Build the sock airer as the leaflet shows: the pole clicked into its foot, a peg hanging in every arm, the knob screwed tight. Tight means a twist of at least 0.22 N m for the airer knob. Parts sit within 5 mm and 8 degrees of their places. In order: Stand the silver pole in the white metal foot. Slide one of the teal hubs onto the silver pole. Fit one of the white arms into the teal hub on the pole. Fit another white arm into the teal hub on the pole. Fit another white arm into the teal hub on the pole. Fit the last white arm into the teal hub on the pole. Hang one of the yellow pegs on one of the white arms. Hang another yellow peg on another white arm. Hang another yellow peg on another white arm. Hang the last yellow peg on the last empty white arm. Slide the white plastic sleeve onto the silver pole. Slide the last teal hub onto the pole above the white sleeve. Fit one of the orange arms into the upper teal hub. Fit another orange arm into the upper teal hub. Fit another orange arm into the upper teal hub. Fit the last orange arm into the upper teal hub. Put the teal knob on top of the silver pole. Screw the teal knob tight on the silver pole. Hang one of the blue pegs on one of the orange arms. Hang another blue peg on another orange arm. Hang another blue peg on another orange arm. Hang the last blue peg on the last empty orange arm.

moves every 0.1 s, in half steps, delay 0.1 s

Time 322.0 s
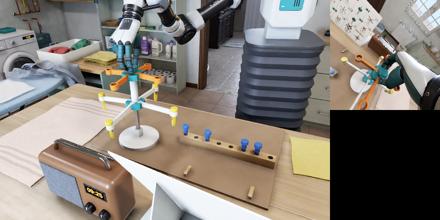C529 R470562442500600500446500416030t515524624i524568625m506570625r490541558l479540552e520556520

R503498503502612501500r499501499l500501499
R505498504502614501500
R505498504502614499500
R508498502502612499500r500501499
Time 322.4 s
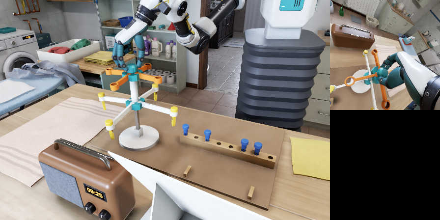C529 R470562442500600499402500479030t516524624i524568625m506570625r490542557l479541551e533558500

R508498502504608499500
R508496502504600499500
R510496503502586499500
R510496503502552501500
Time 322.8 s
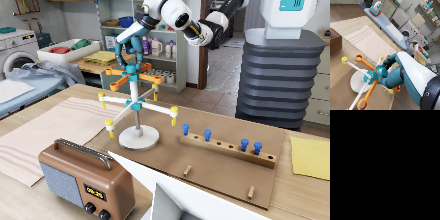C529 R469562442500600499413500550030t516524624i524569626m506570625r490543556l478541551e539545485

hold
Rt499515496
R510496503501500498500
hold
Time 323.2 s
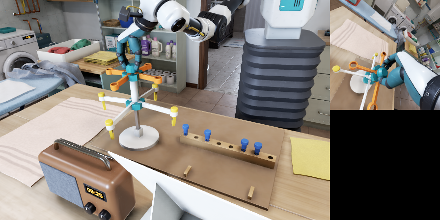C529 R470562442499600500422500563030t516524624i524569626m506570625r490543556l478541551e540543483

R505496504500500500500
hold
hold
R506496502
hold
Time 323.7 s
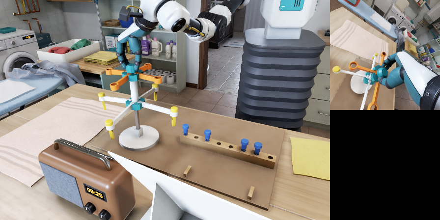C529 R469562442498600499422499563030t516524624i524568626m506570625r490543556l478541551e540543484

Rt500508499i499495499m500495499
R509496505501498496500t500501500i500499500m500499500
R509498505t500498500i500502500m500502500
Rt500496500i500504500m500504500
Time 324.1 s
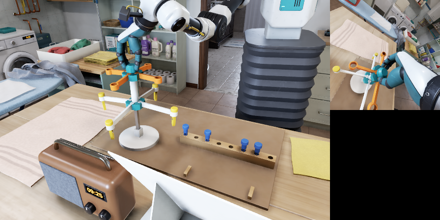C529 R470562442499600499422500563033t516523624i525570626m506571626r490543556l478541551e539543484

Rt499491500i499510500m500509500r500499502l500499502
R506496502501500498500i499510499m500507500r500499504l500499503
Rt499495500i499506499
Ri500501500r500499506l501499505
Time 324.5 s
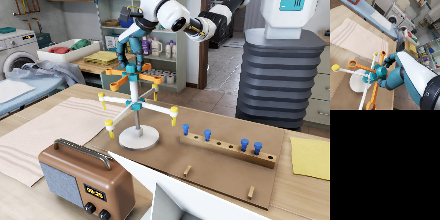C529 R470563442500600500422500563050t515515624i524580625m506579626r490541559l478540554e539543483

R504496501500484500500
R504496501500452500500i500499500r500499505l500499504
R503498503500426500500r500500502
R503496505500408500500r500500502l500500502
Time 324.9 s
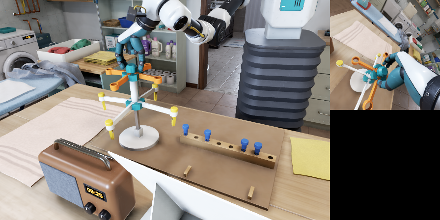C529 R470563442501600500408501538050t515514624i524579625m506579625r490540565l478539558e538551489

R501496504500396500500
R501496502500390500500
R502496501500388500500
R504496499498386499500
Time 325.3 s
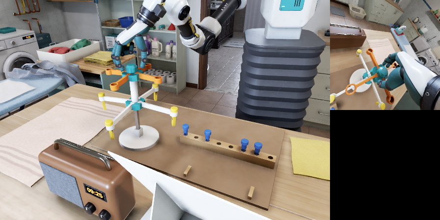C529 R470563442500600501407500464050t515514624i524579625m506579625r490540566l479539560e529559506

R504496501498386499500
R503494503499388498500
R503494503499388498500
R504494501499392498500
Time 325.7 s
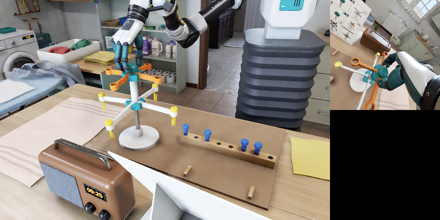C529 R470563443499600502462501408050t515514624i524579625m506579625r490540566l479539560e517553523

R502494501499400498500
R500494500499410498500
R502496501499420498500
R502496501498428499500
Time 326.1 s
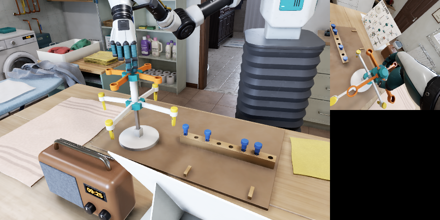C529 R470563442500600501526501403050t515514624i524579625m506579625r490540566l479539560e515543515

R504496499498438499500
R506494502500464500500
hold
R505496506
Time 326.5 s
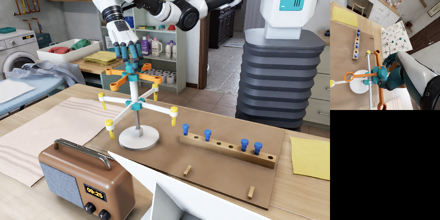C529 R470563442500600500552500415050t515514624i524579625m506579625r490540566l479539560e517535506

hold
hold
hold
Rt500505500i500495500m500495500
hold
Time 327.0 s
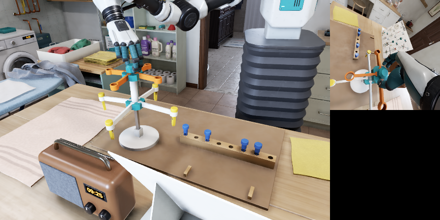C529 R470563442500600501552501415050t515514624i524579625m506579625r490540566l479539560e517535506

Rt500505500i500495500m500495500
Rt500504500i500496500m500495500
Rt500504500i500496500m500495500
Ri500496500m500495500
